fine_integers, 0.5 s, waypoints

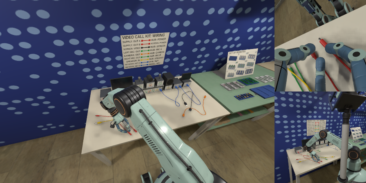R 360 188 44, -57 -44 -70, 55 42 -72, 21, tips 0 -18 147, 16 9 147, -15 9 147. Base. Head -14 44. Camera 52 190 731, 70 -17 -69, -24 -97 0
35953,18844,4409,-11547,-23447,9940,2058,0,-1838,14690,1612,906,14705,-1543,926,14653,0,0,0,-2442,7669

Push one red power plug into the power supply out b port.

35499,18620,1364,-11536,-23427,9957,2091,0,-1835,14693,1600,983,14698,-1620,907,14642,12,1,-3,-2437,7673
